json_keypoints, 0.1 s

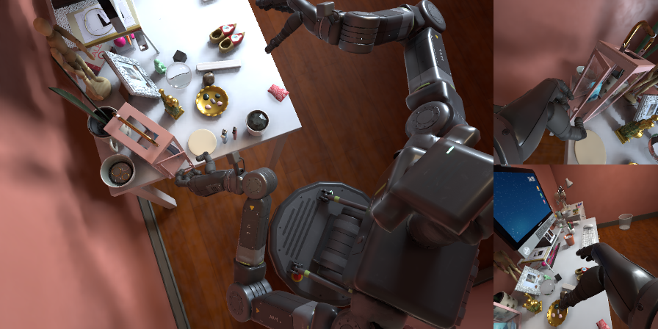R 492 -317 282, 69 42 -59, 55 -83 4, 96, tips 15 -12 123, 21 106 124, 4 106 125, -13 107 122, -28 104 102. L 557 24 79, 76 -38 -53, -45 -89 0, 25, tips 16 -19 106, 16 -74 108, 6 -44 74, -10 -40 66, -21 -39 59. Camera 331 148 1005, 9 -20 -98, -91 -42 0
{"right": {"points": [409.5, -368.0, 352.2, 460.3, -268.8, 279.1, 524.0, -365.7, 283.9], "thumb": [14.9, -11.9, 123.1], "index": [21.1, 105.6, 124.2], "middle": [3.9, 106.2, 125.3], "ring": [-12.6, 106.7, 121.6], "little": [-28.2, 104.3, 102.2]}, "left": {"points": [465.9, 70.2, 142.6, 546.5, 4.4, 78.8, 566.7, 44.5, 78.7], "thumb": [16.5, -19.0, 106.3], "index": [16.3, -74.3, 108.0], "middle": [6.4, -43.5, 73.8], "ring": [-9.6, -40.1, 65.9], "little": [-21.1, -39.2, 59.2]}}

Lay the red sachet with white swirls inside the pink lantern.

{"right": {"points": [409.3, -367.4, 352.4, 460.1, -268.3, 279.2, 523.8, -365.1, 284.3]}, "left": {"points": [462.7, 51.7, 142.9, 554.1, 1.6, 79.3, 566.6, 44.9, 79.1], "thumb": [16.1, -19.0, 106.2], "index": [16.5, -74.0, 108.0], "middle": [6.4, -43.5, 73.5], "little": [-20.8, -39.0, 59.3]}}
